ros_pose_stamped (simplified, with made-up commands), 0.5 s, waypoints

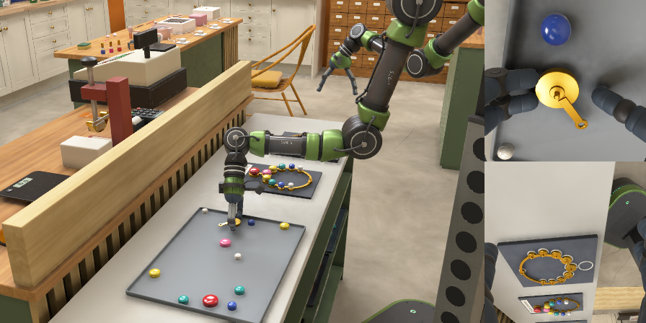R 700 -230 992, -14 22 -97, -84 -54 0, 126, tips 0 -75 146, 12 74 147, -12 74 147. L 329 590 828, 0 0 -100, -72 69 0, 44, tips 0 31 130, 12 -30 130, -12 -30 130. Base. Camera -712 1380 1608, 72 -57 -41, -62 -79 0
right_pose: {position: {x: 0.6999, y: -0.2301, z: 0.9920}, orientation: {x: -0.871, y: 0.474, z: 0.115, w: 0.061}}
right_gripper: {position: 0.1261}
right_thumb: {thumb_x: 0.0000, thumb_y: -0.0749, thumb_z: 0.1456}
right_index: {index_x: 0.0115, index_y: 0.0736, index_z: 0.1467}
right_middle: {middle_x: -0.0115, middle_y: 0.0736, middle_z: 0.1467}
left_pose: {position: {x: 0.3293, y: 0.5896, z: 0.8279}, orientation: {x: -0.392, y: 0.920, z: 0.000, w: 0.002}}
left_gripper: {position: 0.0442}
left_thumb: {thumb_x: 0.0000, thumb_y: 0.0313, thumb_z: 0.1295}
left_index: {index_x: 0.0115, index_y: -0.0299, index_z: 0.1304}
left_middle: {middle_x: -0.0115, middle_y: -0.0301, middle_z: 0.1303}
base: {forward: 0.0000, left: 0.0000, turn_left: 0.000}

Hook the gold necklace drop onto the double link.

right_pose: {position: {x: 0.6998, y: -0.2299, z: 0.9921}, orientation: {x: -0.871, y: 0.474, z: 0.116, w: 0.062}}
left_pose: {position: {x: 0.3265, y: 0.5930, z: 0.8245}, orientation: {x: -0.392, y: 0.920, z: 0.001, w: 0.002}}
left_gripper: {position: 0.0444}
left_thumb: {thumb_x: 0.0000, thumb_y: 0.0313, thumb_z: 0.1291}
left_index: {index_x: 0.0115, index_y: -0.0304, index_z: 0.1304}
left_middle: {middle_x: -0.0115, middle_y: -0.0302, middle_z: 0.1302}
base: {forward: 0.0001, left: 0.0000, turn_left: 0.000}
